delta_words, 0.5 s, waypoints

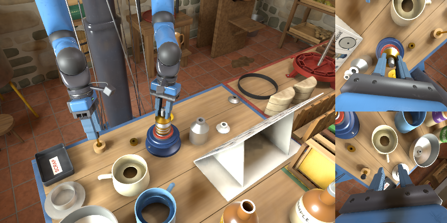R -225 554 487, 15 94 -31, 2 -31 -95, 39. L -14 603 621, -10 97 -22, -92 0 40, 28. Base. Camera 776, 0 69 72, 100 -1 0

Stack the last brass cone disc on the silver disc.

R right 0 ccw 1 L down 15 tipaway 0 open 12 B500500500
